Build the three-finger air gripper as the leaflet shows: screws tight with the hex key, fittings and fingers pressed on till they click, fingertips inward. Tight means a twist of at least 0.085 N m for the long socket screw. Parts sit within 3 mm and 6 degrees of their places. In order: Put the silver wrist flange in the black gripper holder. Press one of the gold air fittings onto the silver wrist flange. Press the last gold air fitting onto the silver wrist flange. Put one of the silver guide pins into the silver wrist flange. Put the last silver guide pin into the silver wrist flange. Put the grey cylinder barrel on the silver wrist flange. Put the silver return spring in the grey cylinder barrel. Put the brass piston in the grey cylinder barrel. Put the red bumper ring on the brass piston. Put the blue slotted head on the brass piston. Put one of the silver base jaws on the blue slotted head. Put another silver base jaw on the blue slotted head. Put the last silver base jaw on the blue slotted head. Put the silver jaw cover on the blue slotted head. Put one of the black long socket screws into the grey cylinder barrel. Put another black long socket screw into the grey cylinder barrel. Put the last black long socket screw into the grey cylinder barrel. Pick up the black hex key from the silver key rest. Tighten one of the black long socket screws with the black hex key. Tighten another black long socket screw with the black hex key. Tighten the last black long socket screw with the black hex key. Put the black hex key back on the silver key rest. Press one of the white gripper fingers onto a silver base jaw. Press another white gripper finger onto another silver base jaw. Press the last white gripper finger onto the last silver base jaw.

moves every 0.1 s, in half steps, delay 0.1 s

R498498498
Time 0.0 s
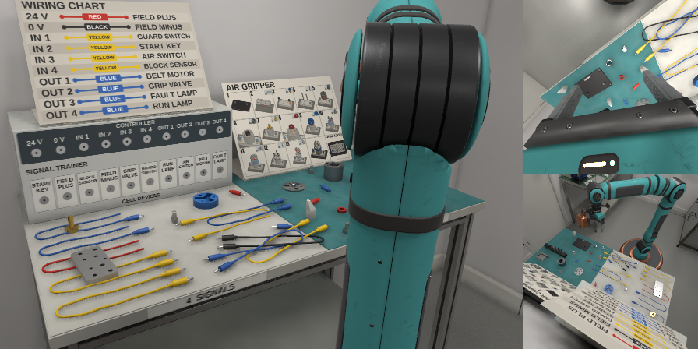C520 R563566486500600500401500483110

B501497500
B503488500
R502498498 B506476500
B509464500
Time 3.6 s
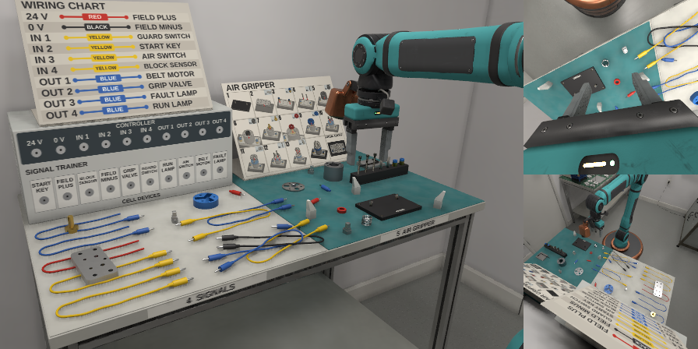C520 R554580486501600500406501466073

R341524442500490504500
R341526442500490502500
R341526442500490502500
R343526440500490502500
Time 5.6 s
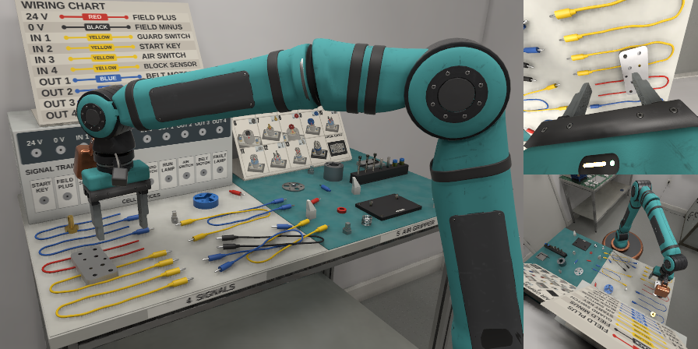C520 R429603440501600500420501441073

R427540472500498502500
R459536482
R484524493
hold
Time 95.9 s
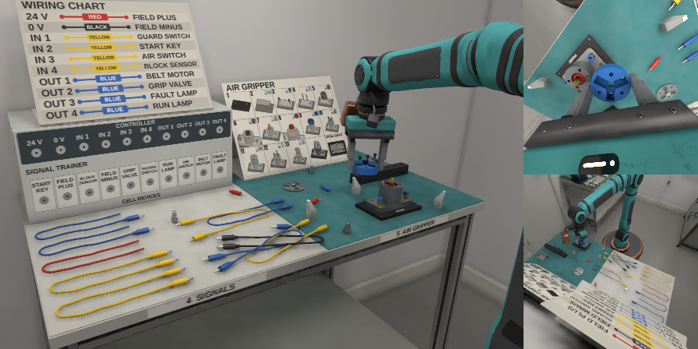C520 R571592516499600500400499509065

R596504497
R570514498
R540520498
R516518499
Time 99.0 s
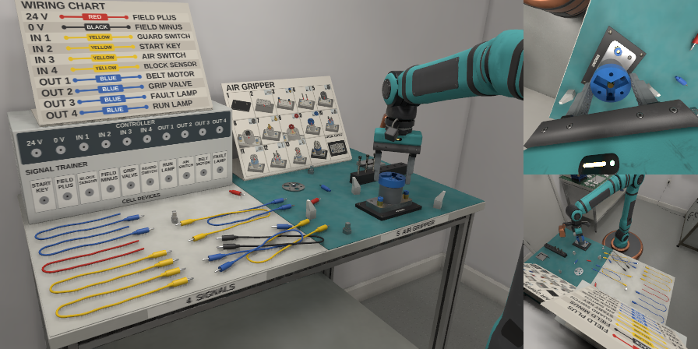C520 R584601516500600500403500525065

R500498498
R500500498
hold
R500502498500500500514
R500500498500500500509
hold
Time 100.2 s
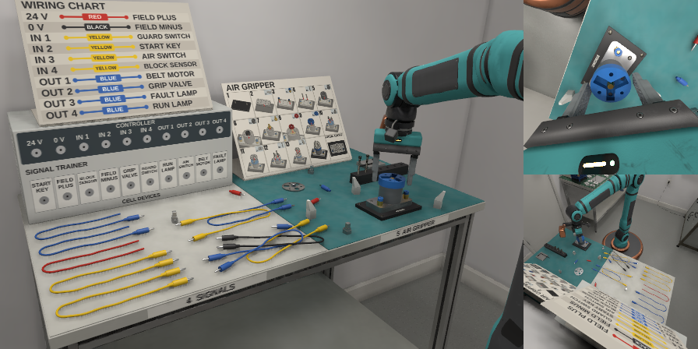C520 R584600516500600500403500525074

R463450552500514500460
R446468579500548500460
R433488597500582500460
R424506612500602500470
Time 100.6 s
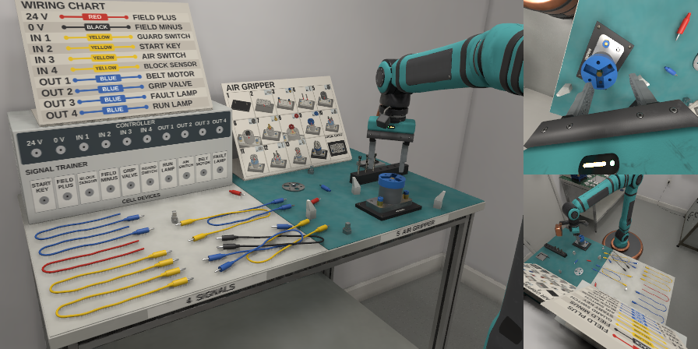C520 R578594524500600500408500538042

R414518622500606500500
R409524630500604500500
R407526631502602500500
R409524634502604500500
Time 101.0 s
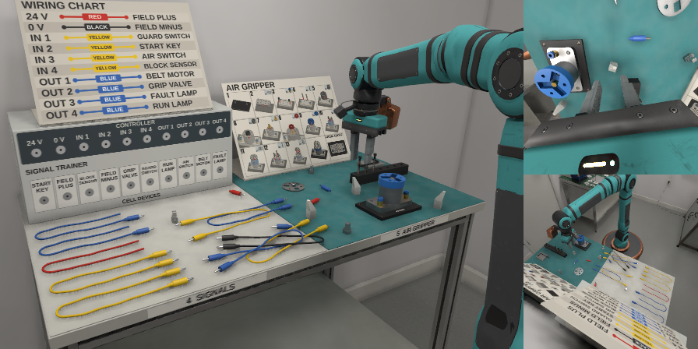C520 R565596544500600500444500583034

R409524632502604500500
R418524622500612502500
R426528608502610502500
R437534595502584502500
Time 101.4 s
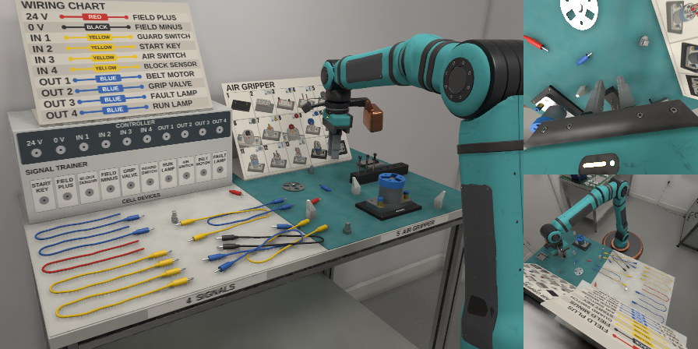C520 R550601565500600500501500600023

R446540581
R461542558
R476536533500504500500
R491522512
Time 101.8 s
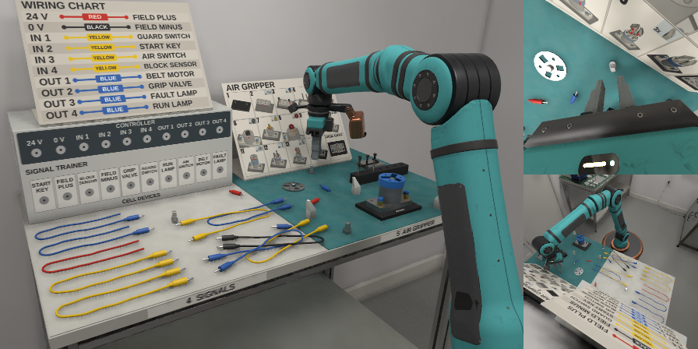C520 R542607578500600500529500596023

hold
hold
hold
hold
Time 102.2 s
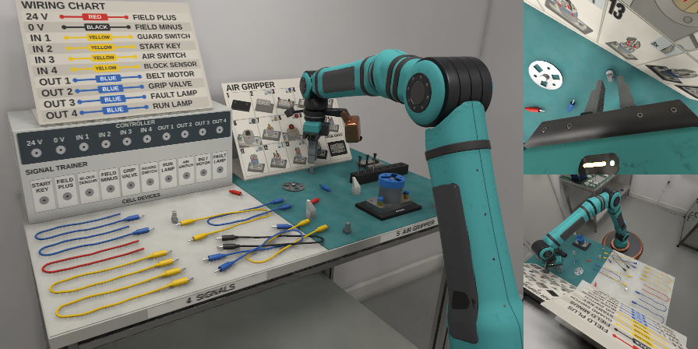C520 R541610579500600500529500596023

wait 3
R502498498
hold
hold
R502506496
R502516496500502500500
R500526496
R500530498
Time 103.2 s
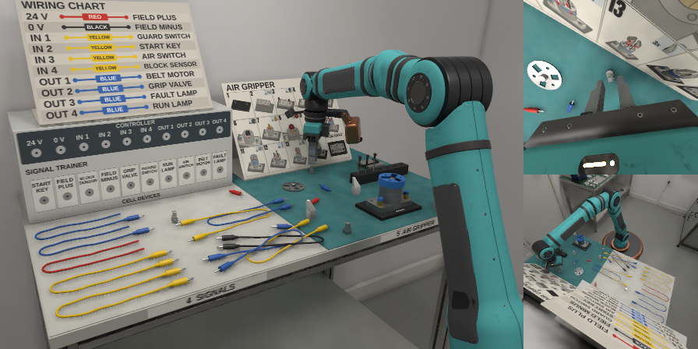C520 R541611578500600500530500595023

R500522498
R500512498500500500477
R502504498
hold
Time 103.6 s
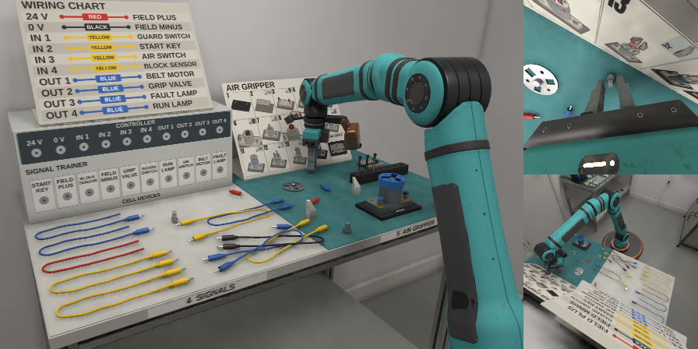C520 R541615578500600500530500595013

hold
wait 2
R500490498
R502478494
R511460481
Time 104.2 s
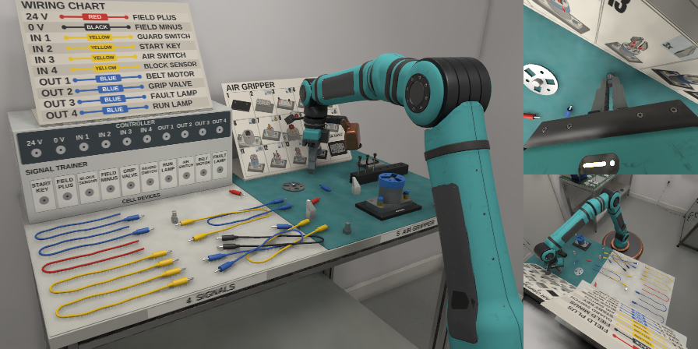C520 R541614578500600500530500595008

R522446465
R528446457502502500500
R528458457502504500500
R520476469
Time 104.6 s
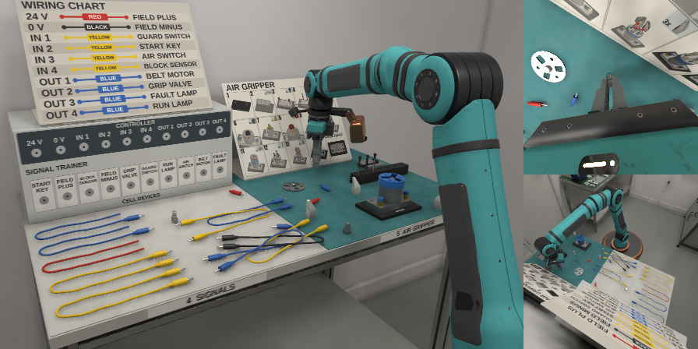C520 R545607573500600501531499595008

hold
R504494492
hold
hold
hold
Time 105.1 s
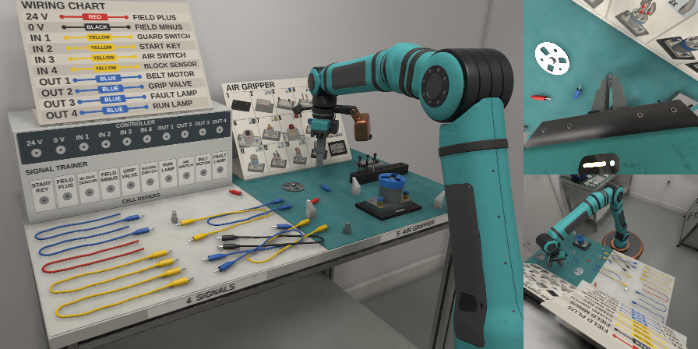C520 R546605571500600501532499595008

R513490481502512500500
R526482459506524498500
R548470426510534497500
R563462403510538495500
R574458388510540495500
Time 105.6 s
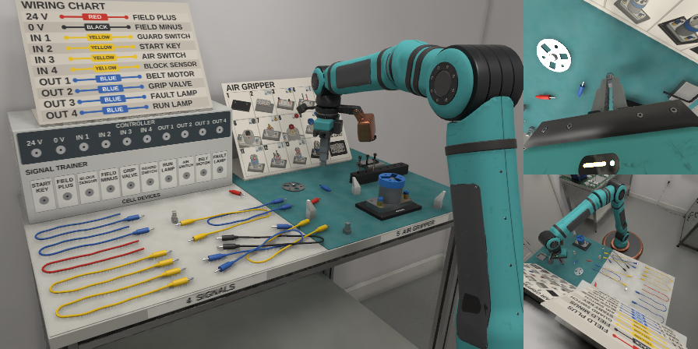C520 R550603564502600504544496590008

R580456380508540494500
R584456376508538492500
R587456374508538492500
R587458374509538490500
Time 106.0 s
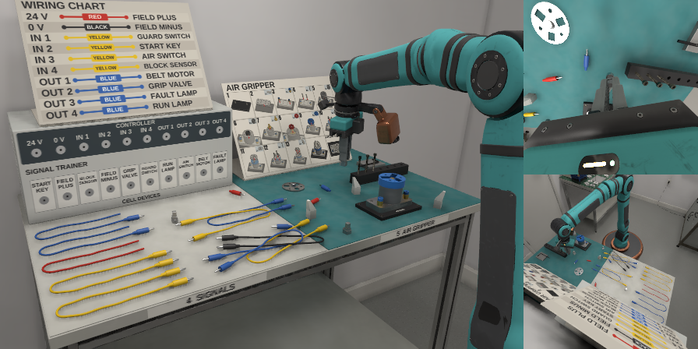C520 R563596545506599509562489578008

R585460374507540490500
R582464378507544488500
R578470384507548488500
R569482395505536490500
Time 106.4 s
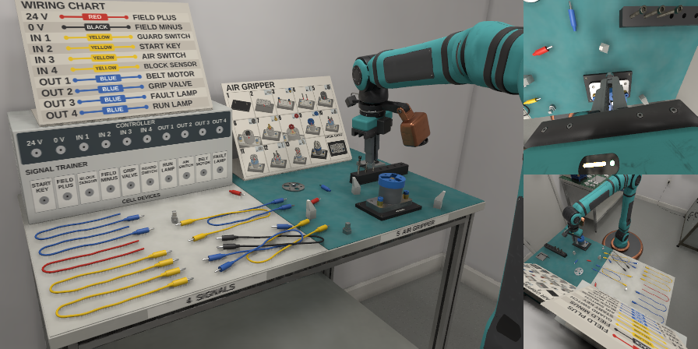C520 R576591528512599511575483564008

R557496413502522494500
R537510440
R520518467
R509516486
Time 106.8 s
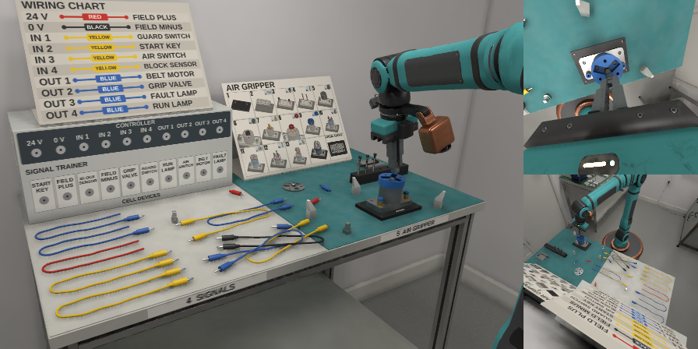C520 R586590512518598511584479550008

hold
hold
hold
hold
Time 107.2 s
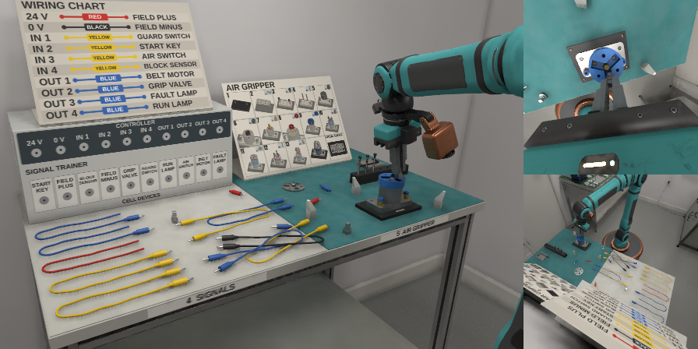C520 R587592511518598511584479550008

R500504496498500500500
R500508496496500498500
R500510496
R500506498496500500500
R500502498494500508500
